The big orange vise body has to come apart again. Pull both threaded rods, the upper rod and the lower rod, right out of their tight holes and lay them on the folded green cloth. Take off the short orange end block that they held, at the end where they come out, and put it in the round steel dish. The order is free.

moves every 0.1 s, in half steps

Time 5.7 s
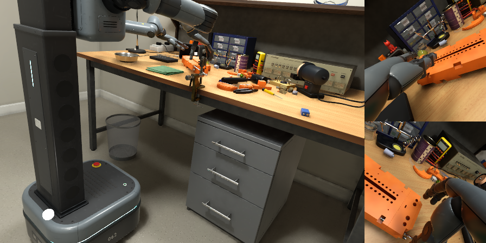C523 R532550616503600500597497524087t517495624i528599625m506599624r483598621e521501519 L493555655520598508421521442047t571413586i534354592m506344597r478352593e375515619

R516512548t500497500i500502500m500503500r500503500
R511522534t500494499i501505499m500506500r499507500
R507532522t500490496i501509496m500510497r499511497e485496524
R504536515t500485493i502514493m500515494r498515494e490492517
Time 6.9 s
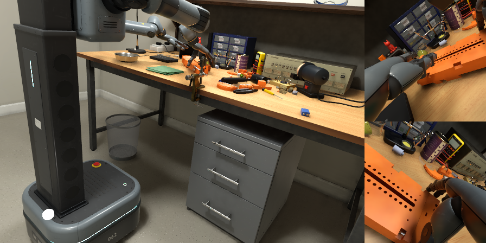C523 R534562624503600501597497524096t517477617i530615619m506616619r481616616e515502528 L493555655520598508421521442047t571413586i534354592m506344597r478352593e375515619

Ri499489505m500495503r501494503
Rt500504502i499495502m500495503r501494503
Rt500498499m500495503r501495503
Rm500495503r500496503
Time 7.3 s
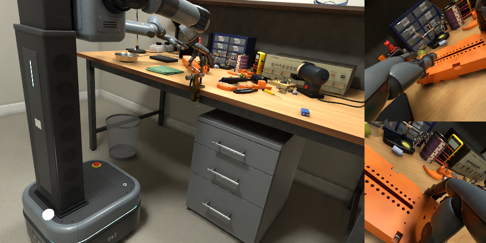C523 R534562624504600501597496524096t517478617i529608623m506610623r482609620e515502528 L493555655520598508421521442047t571413586i534354592m506344597r478352593e375515619

Rt500498499m500495502r500495501
Rm500495501r501494501
Rm500495501
Rm500495500r500495500
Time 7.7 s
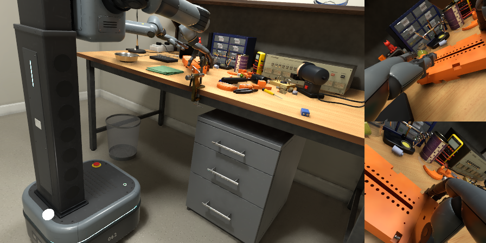C523 R534562624504600501597496524096t517477617i529607623m506604625r482603621e515502528 L493555655520598508421521442047t571413586i534354592m506344597r478352593e375515619

Rm500495500r500496500
Rm500496500r500496500
Rt500501500i500498501m500501500
R498502504t500506503i500495502m500499500r500499500
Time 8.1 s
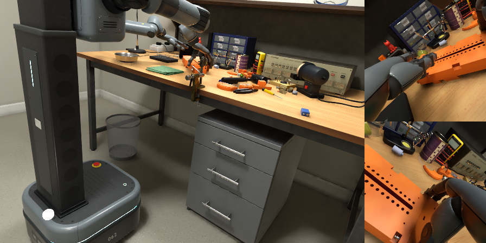C523 R534562624504600501597496524096t517477617i529606623m506602625r483598621e515502528 L493555655520598508421521442047t571413586i534354592m506344597r478352593e375515619

R495502514t500506503m500498500
R492500526 L501504502
R491502534 L505524504
R492502536t501505501i500495501m500497500 L511544504
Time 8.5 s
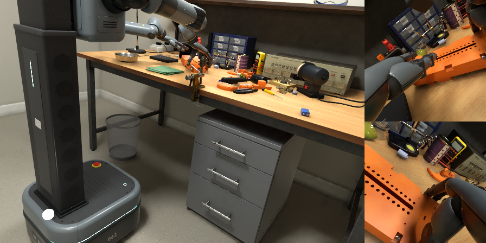C523 R533562629503600501597497524096t516479618i529606623m506602625r483598621e511501533 L494559655520598508421521442047t571413586i534354592m506344597r478352593e376516618

R494502532t501506502i500494502e471484534 L515554506500502500500
R496502525e474484529 L513554508
R498500514t501506502i499493502m500495500 L507548502
Rt501507502i499491503m500494501 L502542499
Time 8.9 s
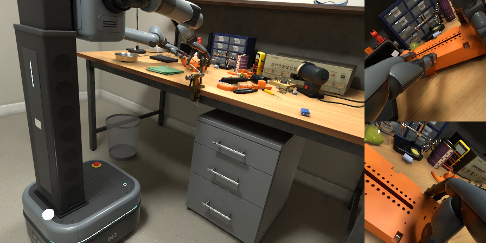C523 R532562633503600501597497524096t516481618i529606623m506602624r483598621e506499538 L496569656520598508421521443047t571413586i534354592m506344597r478352593e379520616

L499536498
Rt501508503i499490503m500493501 L497532500
L497526500m500502503e502502499
Rt500510503i499488503 L497522500m500503505
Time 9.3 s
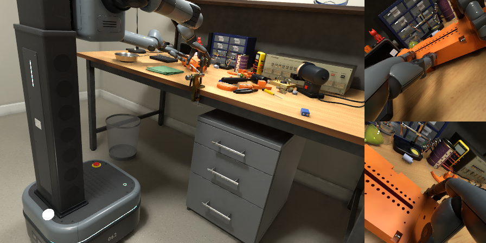C523 R531562633503600501597497524096t517481619i529606623m506602625r483598621e506499538 L496572656523597510421524443050t571413586i534352590m506340592r477350589e379523614

Li500502503m500504507r500504505
Rt499511503i499488504m500492501 Lm500505508
R502502503t499512503i499487504m500491501 Li500503504m500506509r501505507
Lr501505507
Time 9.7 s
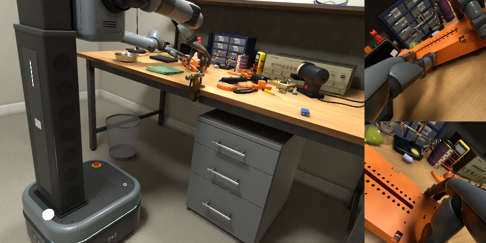C523 R531562633503600501597497524096t517482619i529607623m506603625r483598621e506499538 L497572656523597511422525443049t571413586i534353591m506341594r477350590e379523614

Rt500513503i499484504m500489500 L497522500i500503504m500506509
L496530498r501505507
R503504498t500515503i499483504 L496532498m500506508r501506507
R503504490499498498500t500516504m500489501 Lm500508510
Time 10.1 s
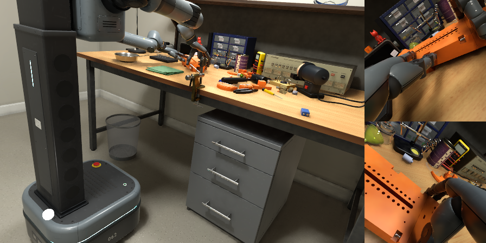C523 R531562633503600501597497525096t518483620i529606623m506603625r483598621e506499538 L497573656525596512422527444049t571413586i534353591m506341593r477350590e379524614

R505504484499496498500t499517504i499482505m500488501 L495524504i500504504m500509511r501507509
R508504477 L493518508i500504505m500509512
R510504470499498498500t494519504i499480505 L492516513r501507510
R513504460 L489518518m500509511
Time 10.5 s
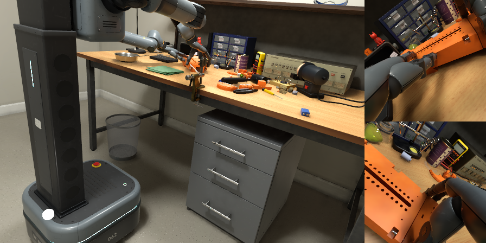C523 R531562629503600502596496527096t524482620i529606623m506601625r483598621e511499534 L497572656525596512420527446048t572413586i534355594m506343597r478353594e379523614

R515506454t490521504i499479505m500488500 L487520522
R519506448t494527505i499481505m500490500 L484522529
R521512447t494528505i499481504 L486524528r500504504
R521514447 Li500499500m500506507r500503503
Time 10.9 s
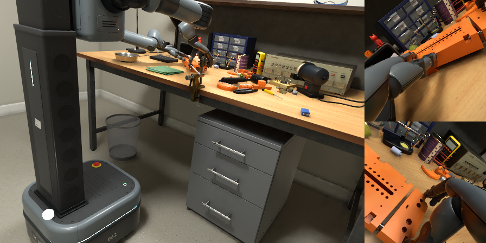C523 R533560619504600502596495526089t521489622i528598626m506593625r483598621e517499525 L497571658524596512419527448046t572413586i533356595m506345599r478355597e379522615

R517516455t497530504i498477503m500492499r500495500 Li500499499m500506506r500502501
R511512464t498522502i499485498m500486498r501492500 Li500499499m500505506r500502501
R508502467t499521501i499488495m500486498r501488500 L490526507i500498497m500505506r500501501
R507500465t500518500i500491495m500490499r501488500 Lm500505506r500501500
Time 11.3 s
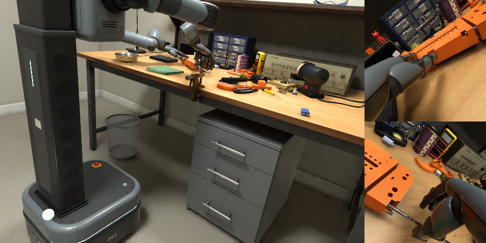C523 R536562610504600501596496527036t518522626i526571625m506578623r484588621e523499517 L496571659524596512421527445047t572413586i534355594m506344598r478354595e379522615

R509502466t501523492i499485494m500483498r501486500 Li500498497r500501500
R509504468t502528487i498475494m500473497r501485500 Li500498496r500501499
R507504480r502483500 Lr500500498
R504502492t501510494i499489497r502483500 Lr500499496
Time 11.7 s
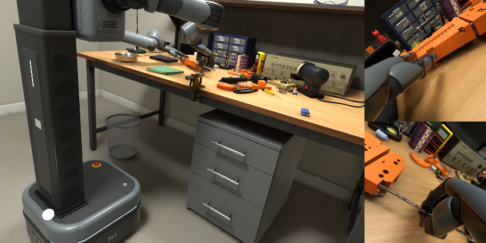C523 R537562604504600501596496527000t518545617i524553621m506552621r486568621e526498510 L496572660524596512421526444048t572413586i534354592m506343596r478353594e379522615

R503502500t501508497i499490497m500493499r502483500 Li500498496r500498495
Rt501509497i499489497m500494500r501486499 Lr500499496
Rt499483506i501509503m500502504r500498499 Lr500501500
Rt500492504i500504501m500504502r500497499 Lm500508510r500501501
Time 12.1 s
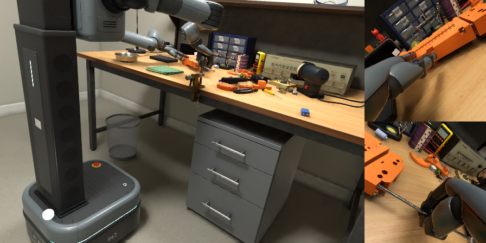C523 R537562604504600501596496527000t517538621i524555623m506551624r487556621e526498510 L496572659524597511421526444049t572413586i534353591m506342594r478351589e379522615

Rt501507499i500496499m500499500 Lm500509511
R501502504t503526490i499485494m500493496r500496499 L494518505i500499497r500501502
Rt503527488i499485494m500492496r500495498 Li500499496m500509512r500502504
Rt503521490m500493497r500494497 Li500498496m500510512r500502504
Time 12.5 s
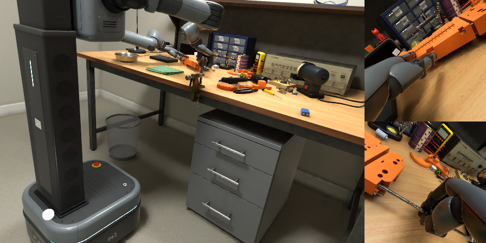C523 R537562604504600501596496527000t517545619i524551622m506550623r487552620e526498510 L496572660524597511421525444049t572413586i534353591m506342595r478351590e379522615

Ri499488495r500497499 Li500498496m500510513r500502505
Li500498495m500511513r500504507
Rt504519491i499486494m500493497 Li500498495r500503505
Rt503515493i499489495m500496497r500501500 Li500500499m500511513
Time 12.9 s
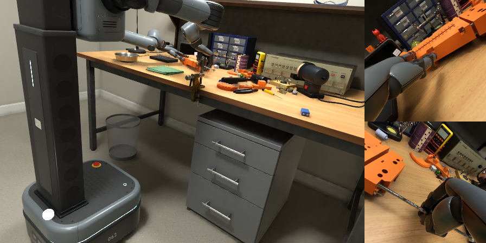C523 R537562604504600501596496527000t516545620i524552623m506549623r487551620e526498510 L496572660524597511421526444049t572413586i534352590m506343596r478352592e379522615

Rt502501499i500500499m500505500r499507501 Li500501502
R502500503t501487503i501511501m500515501r499513502 Lm500511513
Rt500482503i501513501m500513501r499509500 Li500500499
Rt500484503i501511501m500512501r499509500 Li500501500r500503503
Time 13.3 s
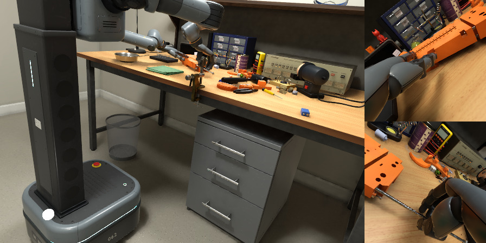C523 R537562604504600501596496527014t517532623i525563624m506562624r486562621e526498510 L496572660524596511421526444048t572413586i534354592m506343597r478352592e379522615

R501504502 L495522504m500511512
Rt500497501 Lr500503504
Rr500501500
R501496504t500495500i501506500m500506500r500505500 Li500500501
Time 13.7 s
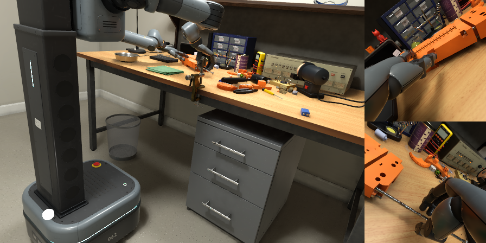C523 R537562604504600501596496527024t517526624i525566624m506567624r486567621e526498510 L496572660524596511421526444047t572413586i534354592m506343597r478352592e380522615

R499486506t500498500i500503500m500502500r500502500
R500470513500498500500t500495500i500505500m500505500r500505500 Lr500503504
R500456520500496500500t500496500i500505500m500505500r500505500
R501458539498496501500t500494500i501505500m500506500r499506500 Lr500504504
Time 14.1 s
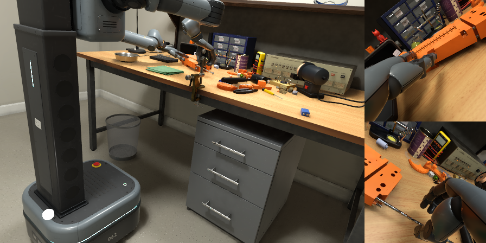C523 R537554607504600501596496529036t517521624i526573624m506574624r485573621e526495511 L496572660524596512421526444047t572413586i534354593m506344597r478352593e380522615

R505474561500494503500i500505500m500505500r500505500
R507488580500494500500t500496500i500504500r500504500
R510494587500494500500i500504500m500504500r500503500
R508498578500494500500t500495500i500504500m500504500r500504500 Lr500504505
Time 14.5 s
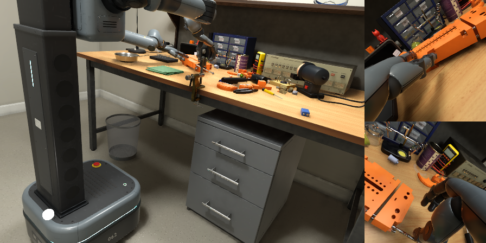C523 R538551623502600501594498533045t516516624i526578624m506579624r485578621e520493524 L496572660524596511421526444047t572413586i534354593m506344597r478353592e380522615

R508500561t500490500i501509500m500509500r499509500 Lr500504506
R506500538502498499500t500486500i501513500m500513500r499513500 L494524502492496509500
Rt500483500i501516500m500516500r499515500 Lr500504505
Rt500483499i501513501m500517500r498517500
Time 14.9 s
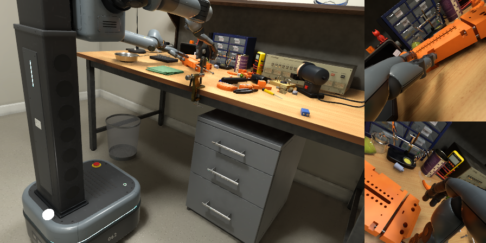C523 R539550629503600501594497534079t516499624i528595625m506595625r483594621e514493531 L496572660524596512421526444047t572413586i534354593m506344597r478352593e380522615

Rt501483497i502516498m500517499r498517499 L492522503
Rt501488497i501512497m500512499r499513498
Rm500507498
Lm500510512
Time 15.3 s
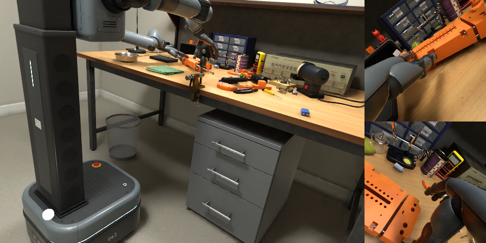C523 R539550629503600501594497534096t517485621i529609622m506610623r482610620e515493531 L496572660524596512421526444047t572413586i534354593m506344597r478352593e380522615

R501504504
hold
hold
R500504507
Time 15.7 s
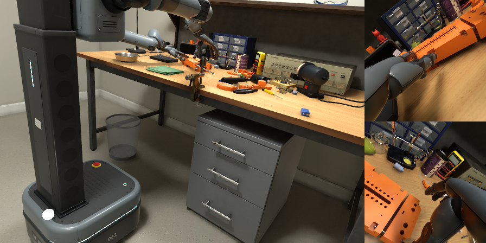C523 R539550629503600501594497534096t517484621i529609622m506610623r482610619e514493531 L496572660524596512421526444048t572413586i534354593m506343597r478352593e379522615

R498512517t500494496i501505496m500505497r499505497
R495522526t500498498i500502498m500502499r500502499
R494528532t500493496i501507495m500506496r499506496
R494532532t500497498i500503498m500503498r500503498
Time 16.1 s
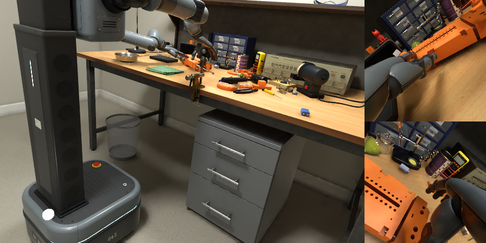C523 R538555634503600501594497534096t517479617i530614618m506615620r481615616e510494536 L496572660524596512421526444048t572413586i534354593m506343597r478352593e380522615

R495534524t500493497i501507496m500507496r499507495
R498534514t500497499i500503498m500503498r500503498
R500534507t500497499i500502499
R502532503 Lm500511511
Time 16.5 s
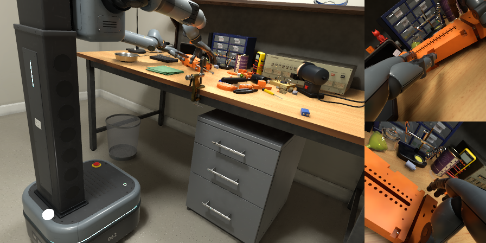C523 R537561637503600501594497534096t517476616i530618616m506619617r481619614e504497540 L496572660523596512421526444048t572413586i534354593m506343597r478352593e379522615

R501520504
R502508503499500498500
hold
Rt500503501i500497502m500498502r500497502 Lm500511512
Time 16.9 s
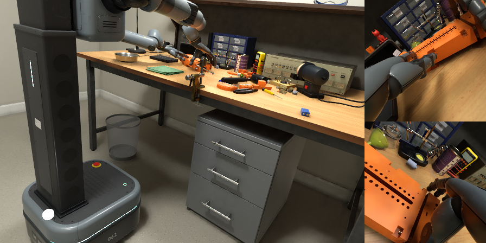C523 R537563637503600501594496534096t517475616i530618616m506619617r481619614e503497541 L496572660523597512421526444047t572413586i534354593m506344597r478352593e380522615

Rt500505502i499495503m500496503r501495503
Rt500505502i499494503m500495503r501495503 Lm500511513
Rt500504502i499495503m500495503r500495503 Lr500504505
Ri500496502m500495503r500496503 Lm500511512r500504506
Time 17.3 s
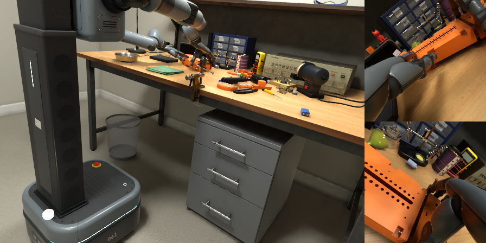C523 R537563637504600501594496534096t517481619i530612620m506613621r481612618e503497541 L496572660523596512421526444047t572413586i534354593m506344597r478352593e380522615

Ri500497502m500496503r500496503 Lr500505506
Ri500502499m500495503r500495503
Rt500503502i500502499m500495502r501494502 Lm500510512
Rt500504503m500494501r501494501
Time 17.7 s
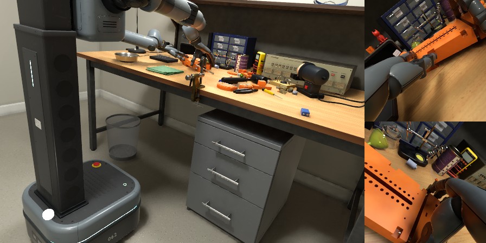C523 R537563637504600501594496534096t517482620i530613620m506608624r482606621e503497541 L496571660523596512421526444047t572413586i534354593m506344597r478353593e380522615

Rt500505503m500499500r500495500
Rt500507502i500496502m500497501r500500499 Lr501505507
Rt500520504i499490503m500493501r500501500
R501504502500500500500t500531504i499483505m500487502r500502500 Lr501506507
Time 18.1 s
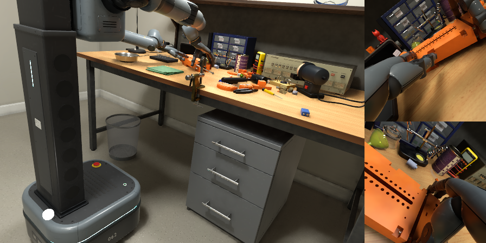C523 R537563637503600501594496534096t517487621i530610620m506609624r482604621e503497541 L496571660524596512421526444047t572413586i534354593m506344598r478353594e379522615

Rt500532504i499483505m500485502
R502504503i499483505m500484502 Lm500510511
Rt501528503i499482505
Ri499482505 Lr500505506
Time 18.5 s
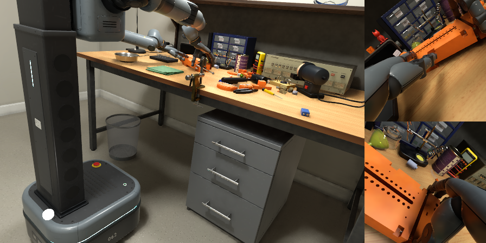C523 R537563637504600501594496534096t516489622i530611620m506610624r482605621e503497541 L496571660524596512421526444047t572413586i534354593m506344598r478353594e380522615

Ri499482505
Lr500504505
R501504502 Lm500509510
R494504495500506500500 L492524499
R485504486500514500500 L492524496
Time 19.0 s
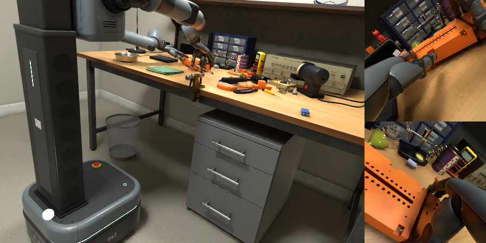C523 R536563636503600501595497532096t517490622i530612620m506611624r482605621e504497540 L496572659523597512421526444048t572413586i534354593m506343597r478352593e379522615

R480504483500516500500 L490524493r501505507
R480504483499514498500t502526503i499480505m500481502 L490522493
R490504483e510510490 L491522494m500510512
R499504486
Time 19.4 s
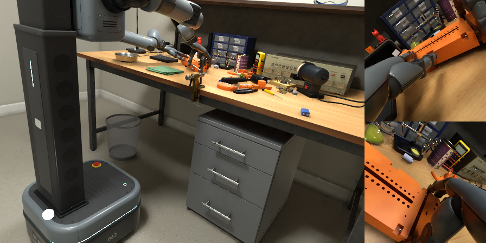C523 R532563633504600501597496525096t518490622i530612620m506611624r482605621e506498538 L496572658523597511421526444048t572413586i534354593m506343596r478352593e379523615

R506506485500498500500 Lm500510512
R509506486
R511504482t497526502i499480505 Lm500510512
R512506479t495526502i499480505
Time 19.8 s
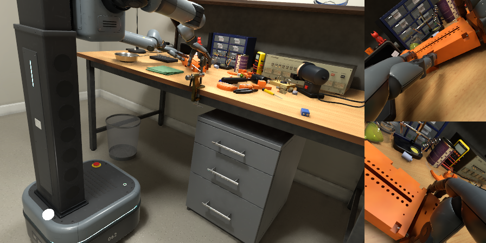C523 R532562630503600501596496527096t522490622i530612620m506610624r482605621e509499535 L496572657524596512420526446047t572413586i534354593m506344598r478353594e378523614

R515506476 Lm500510511
R516506475t492526502i499479505 Lr500504505
R518506474i499479506
R516506475497500500500t491525502i499479506 Lr500503504
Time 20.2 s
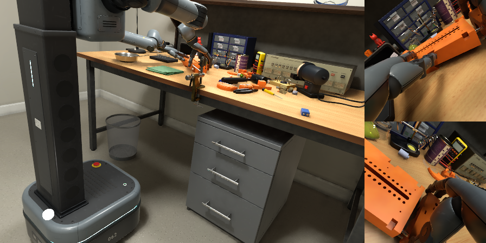C523 R532563627503600501596496527096t522490622i530612620m506610624r482605621e513499532 L496571656524596512420527447047t572413586i534354593m506344598r478354595e378523614

R516506481t496530503i499482506m500486502 L488524514m500509509
R513506488 L486524515m500508509r500502503
hold
Lr500502502
L488524514m500508509r500501501
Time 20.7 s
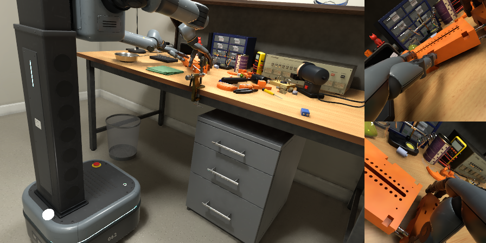C523 R533563625503600501596497527096t522490622i530613620m506610624r482605621e514499530 L496572656524596512419527447047t572413586i534354593m506344598r478354595e378523614

R511506492
R512504483 Lm500507509
R515506474
R518506467 Lr500501500
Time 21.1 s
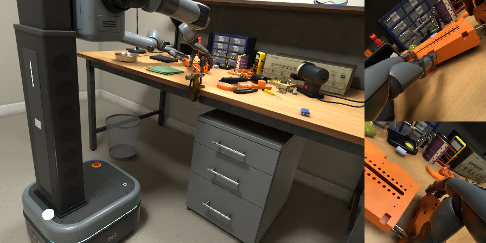C523 R533562623503600501596496527096t524490622i530613620m506610624r482605621e515499528 L496572656524596513420527447047t572413586i534354593m506344598r478354594e378523614

R518506464 Lm500507508r500500499
R521506462
R520506460 Lr500500498
R521506457 L486524515m500506507r500499497
